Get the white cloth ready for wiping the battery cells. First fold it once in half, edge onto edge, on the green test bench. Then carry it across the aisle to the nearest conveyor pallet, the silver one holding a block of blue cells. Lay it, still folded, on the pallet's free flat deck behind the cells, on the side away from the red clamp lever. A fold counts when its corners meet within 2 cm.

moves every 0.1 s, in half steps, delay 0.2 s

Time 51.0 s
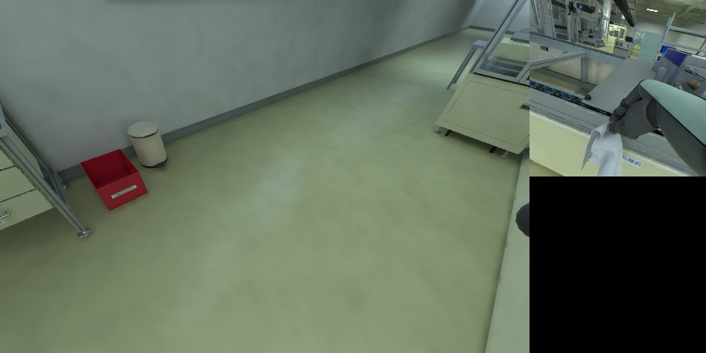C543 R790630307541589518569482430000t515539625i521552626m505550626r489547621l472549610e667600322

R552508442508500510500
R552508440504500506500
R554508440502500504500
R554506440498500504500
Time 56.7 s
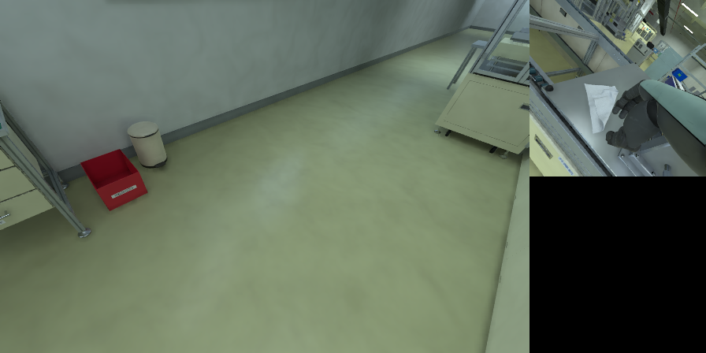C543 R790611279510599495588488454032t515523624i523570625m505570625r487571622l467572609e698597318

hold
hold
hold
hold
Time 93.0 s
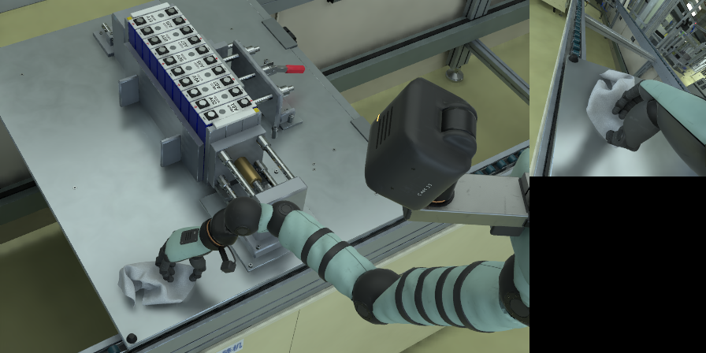C550 R495864476499600500400499505030t515524624i523570625m505570625r487570622l467570609e585804433

R496502499500516500500m500501500
R496502499500516500500
R495502497502518499500
R497502497502520499500
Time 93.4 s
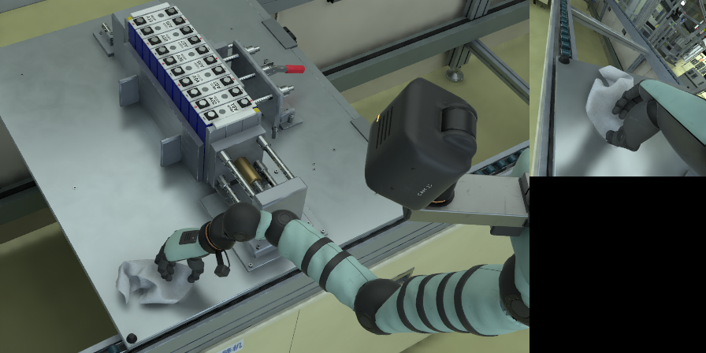C550 R494864476499600500402499518031t515524624i523570625m505570625r487570622l467570609e586806429

R497502497500520500500
R496502499500520500500
R495502497499522498500t500499500
R495502497499522498500
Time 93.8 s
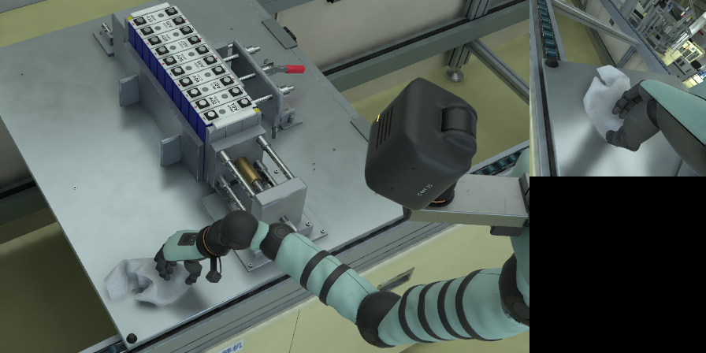C550 R493864476499600500405499532031t515524624i523570625m505570625r487570622l467570609e586809424

R493502498502524499500
R493502498502526499500i500502501
R493502496500526500500
R493502498500526500500t500501500m500500501
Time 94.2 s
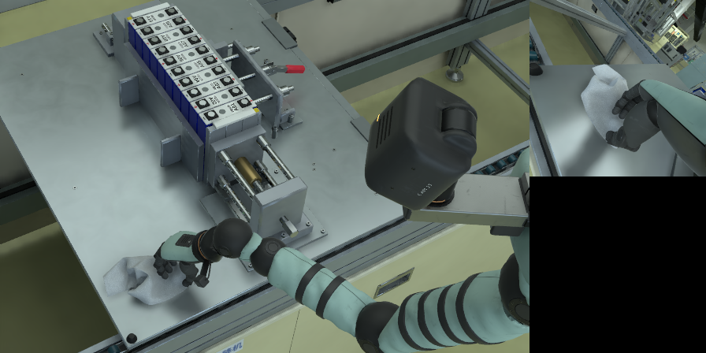C550 R491864476499600500413499549031t515523624i522569625m505570625r487570622l467570609e586810420

R493502498502528499500
R493502498502528499500
R493502498499530498500i500501500
R493502498499532498500
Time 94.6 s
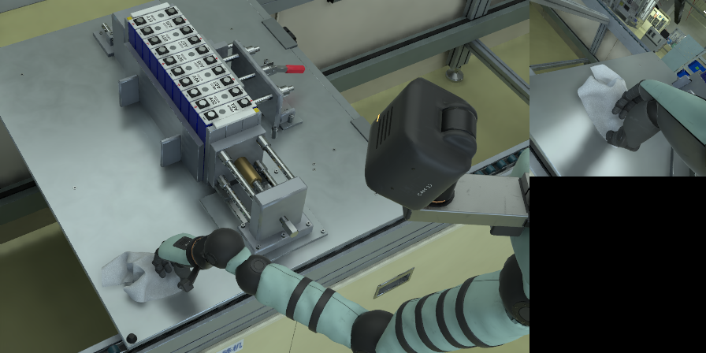C550 R490864475499600500423499564031t515524624i523570626m505570626r487570622l467570609e583810415

R491502496501532498500
R491502496501532498500m500501500
R491502498500534500500i500501500
R493502498500536500500
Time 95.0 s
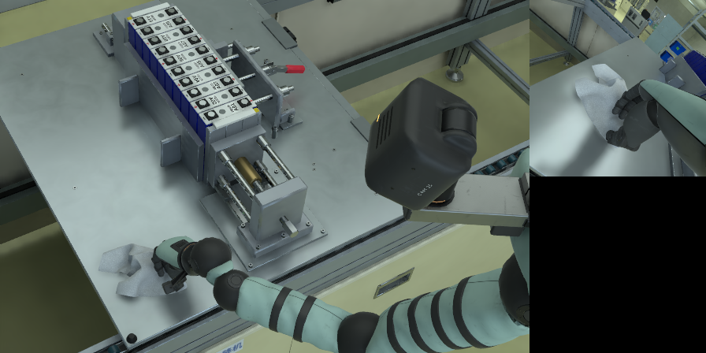C550 R488863474499600500443499582031t515524624i523570626m505570626r487570622l467570609e576808413

R493502496501536498500
R491502496501534498500
R493502498499520498500
hold
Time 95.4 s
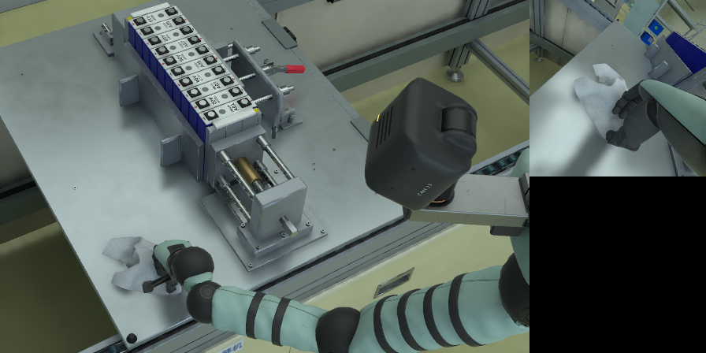C550 R487864474499600501467499594031t515524624i523570626m505570625r487570622l467570609e567802411

hold
R502502499500500500500
Ri500500499
hold
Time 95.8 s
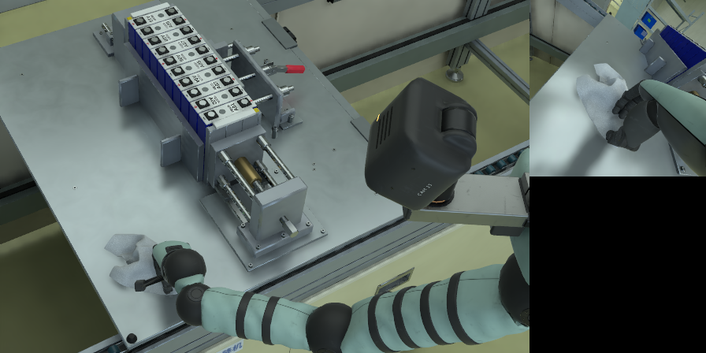C550 R486864474500600501473499596031t515524624i523570626m505570625r487570622l467570609e562798411

hold
R500486500
R500470500502498501500i500500501m500499500
R500464500504496501500m500499500
R504468499502496499500
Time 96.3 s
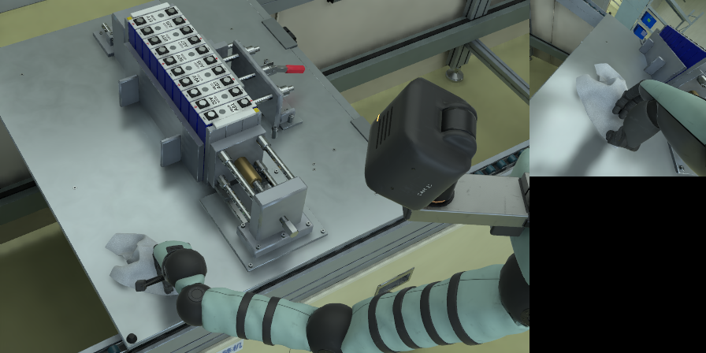C550 R486863474500600501473499596031t515524624i523570625m505570625r487570622l467570609e562799411

R502472499502496501500i500499500
R504474499502494501500
R509476495502492499500
R510476497502490499500
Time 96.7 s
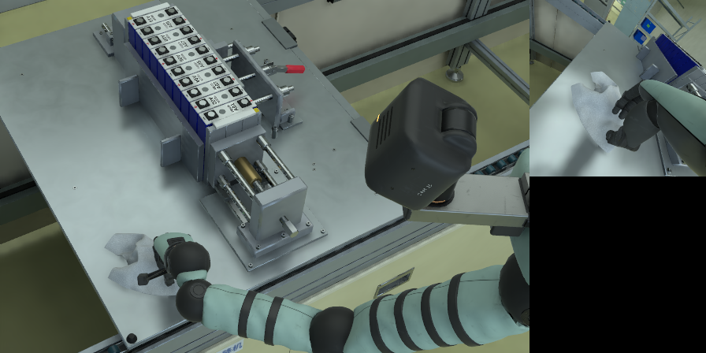C550 R487856474499600503470497595031t515524624i523570626m505570625r487570622l467570609e564800410

R515478496502488501500
R522480496502484501500
R525482493502482501500
R525480493502480501500
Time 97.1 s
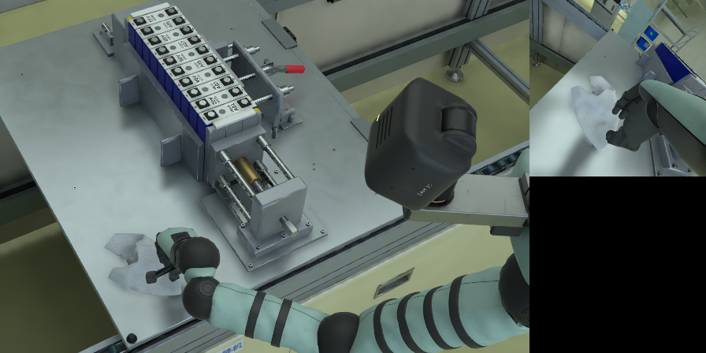C550 R489850473498600505463495593030t515524624i523570625m505570625r487570622l467570609e568803409

R531482492502478501500
R535484493502476501500
R537486490500474500500
R539486490501472502500
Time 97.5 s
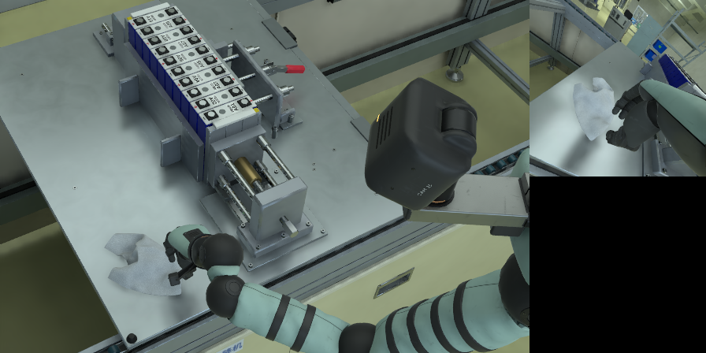C550 R495845471496600506449492585030t515524624i523570625m505569625r487570622l467570609e577809407

R541488491502470501500
R543492489501470502500
R533492491501476502500
R527496493501482502500
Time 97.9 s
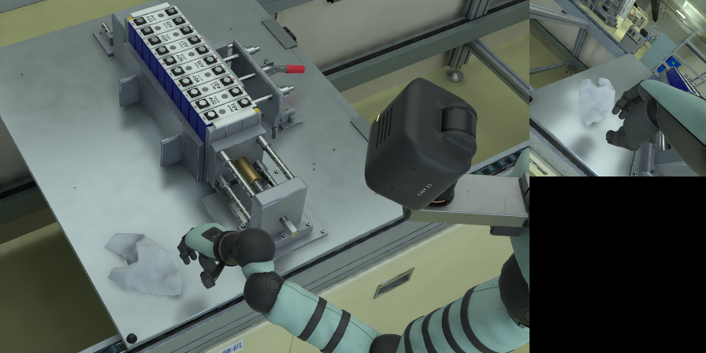C550 R504842469494600507431491572030t515524624i523570625m505569625r487570622l467570609e590815406

R519494493499484502500
R521496494498486501500
R519498495501486502500
R513500494501490502500
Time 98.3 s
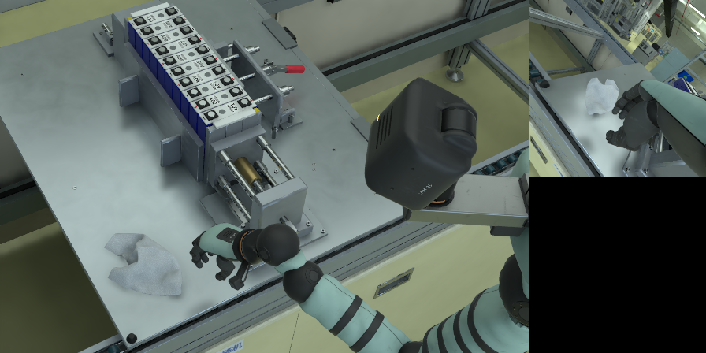C550 R509841467492599507422490561030t515524624i523570625m505569625r487570622l467570609e602818405

R505502497498496501500
hold
hold
R466508503499488498500
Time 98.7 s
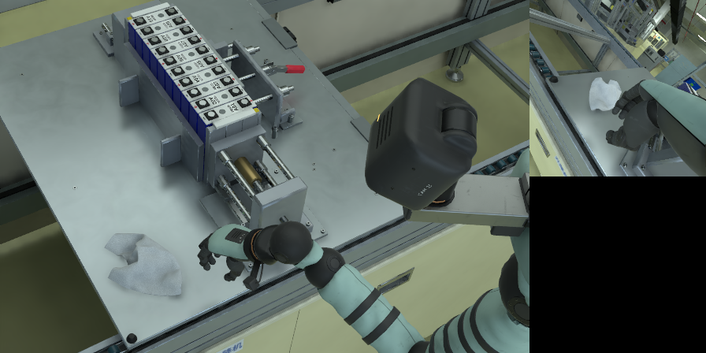C550 R513841466491599506417489554030t515524624i523570625m505569625r487570622l467570609e605819406

R433514505497474495500
R422512509497468495500
R427518507497470495500
R431522504497472497500
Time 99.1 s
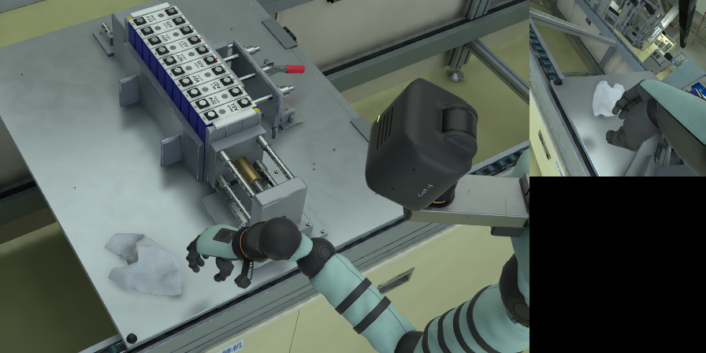C550 R506842467493600504412492546030t515524624i523570625m505569625r487570622l467570609e599817412

R433518505499472496500
R443520505499476496500
R449520503499480498500
R459522503499484498500
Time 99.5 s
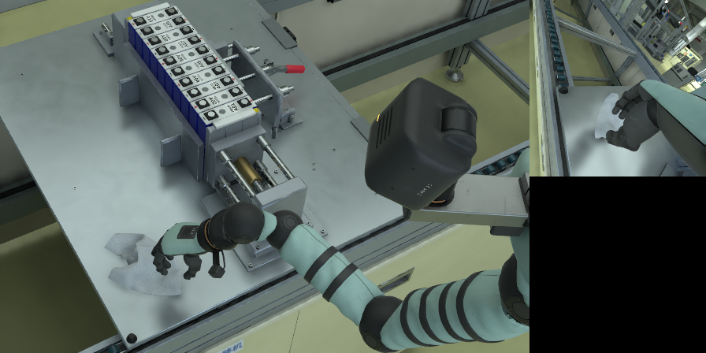C550 R491847468497600501403496525030t515524624i523570625m505569625r487570622l467570609e586809424

R466522505499488498500
R476522502499490498500
R485522500
R494524500500498500500
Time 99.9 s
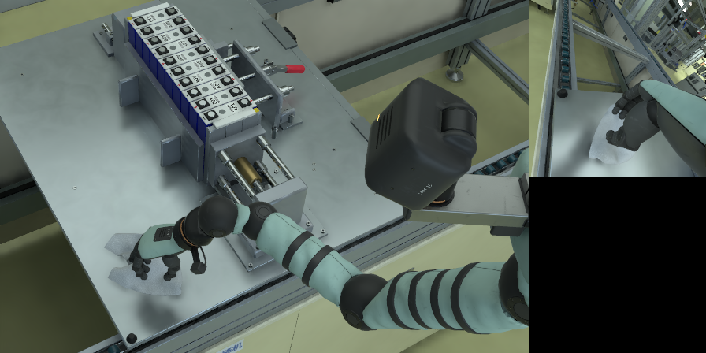C550 R481852469499600500401499512030t515524624i523570625m505569625r487570622l467570609e577802429

R498526501
R501526502
R502526499
R500524500
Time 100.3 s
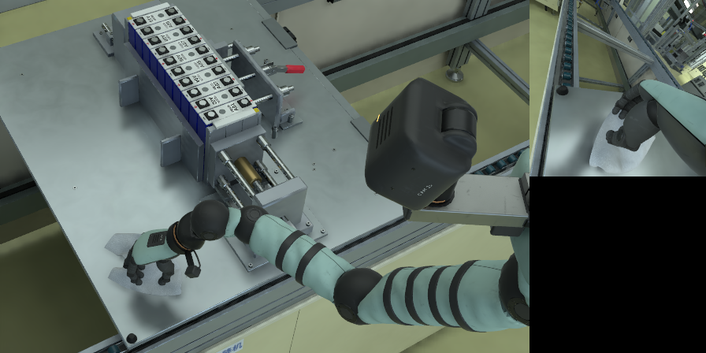C550 R479857469500600500400500509030t515524624i523570625m505569625r487570622l467570609e575800430

R498518501
R500514500
R500512500
hold
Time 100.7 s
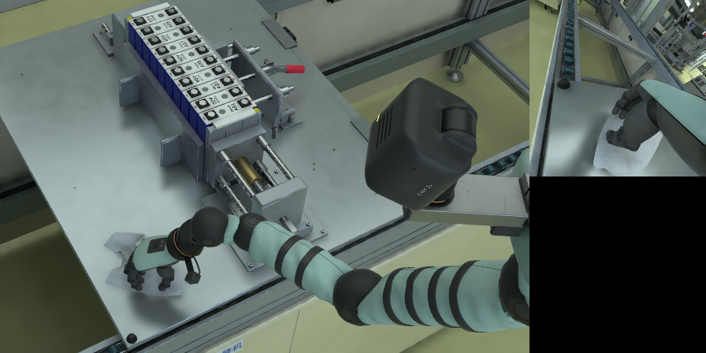C550 R479862469500600500400500509030t515524624i523570625m505569625r487570622l467570609e575800430

hold
R502502499
Rt500499500
Rt500501500i500499500m500499500r500499500l500499500
Rt500504500i500495500m500495500r500495500l501496500
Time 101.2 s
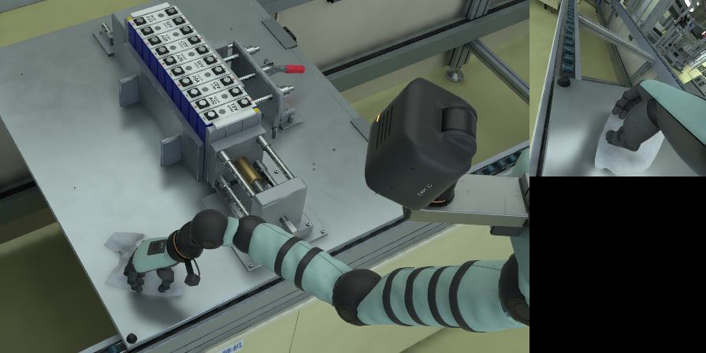C550 R479864469499600500400499509030t515524624i522570625m505569625r487570622l467570609e575800430

Rm500495500l501495500
Rt500504500i500495500m500495500r500495500l501495500
Rt500504500i500495500m500495500r500495500l501495500
Rt500504500i500495500m500495500r500495500l501495500
Rt500504500i499495500m500494500r500495500l501495500
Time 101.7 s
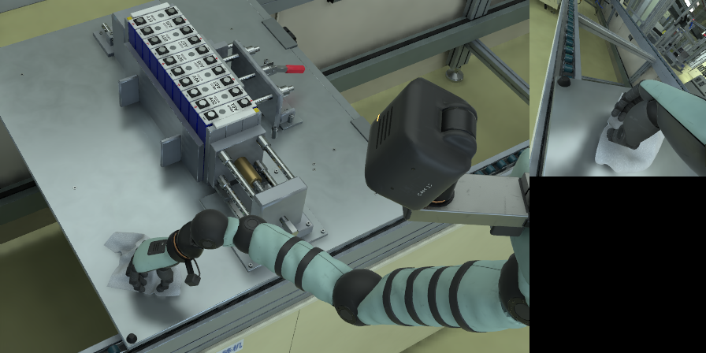C550 R479864469499600500400499509020t515529624i522564625m505564626r488564622l468565609e575800430

Rt500504500i499495500m500494500r500495500l501495500
Rt500504500i499495500m500494500r500495500l501495500
Rt500504500i499494500m500494500r500495500l501495500
Rt500504500i499494500m500494500r500495500l501495500
